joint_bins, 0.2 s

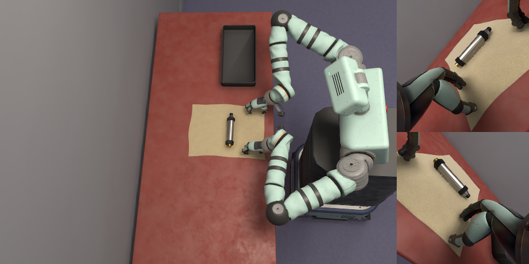R joints 110 58 -97 136 77 -96 141, 464 -97 818, 1 0 -100, 100 -1 1, 44, tips 13 11 104, 18 67 105, 4 68 105. L joints 90 56 -75 134 80 -111 134, 469 91 817, 1 0 -100, -100 2 -1, 44, tips 13 -11 105, 17 -67 105, 3 -68 105. Torso joints 128. Base. Camera 519 720 2528, 11 -38 -92, -99 -9 -8

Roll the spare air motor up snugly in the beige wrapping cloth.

125 127 127 127 124 128 129 140 128 128 128 128 128 128 128 128 128 126 127 127 128 125 128 129 139 128 128 128 128 128 128 128 128 128 128 128 128 128
